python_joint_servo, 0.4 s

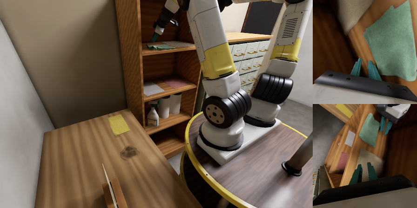R joints -119 -16 -114 87 2 53 51, 664 -189 1273, 54 39 -75, 61 43 67, 20. L joints 3 22 26 86 -48 34 95, 781 51 1237, 76 -5 -65, -49 60 -63, 24. Camera -147 581 1363, 73 -44 -53, -51 -86 1
right.servo_j([-2.069, -0.276, -1.991, 1.512, 0.028, 0.921, 0.886])
right.gripper.move(0.020)
left.servo_j([0.055, 0.383, 0.450, 1.497, -0.844, 0.600, 1.664])
left.gripper.move(0.024)

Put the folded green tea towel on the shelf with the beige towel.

left.servo_j([0.036, 0.395, 0.509, 1.473, -0.854, 0.704, 1.406])
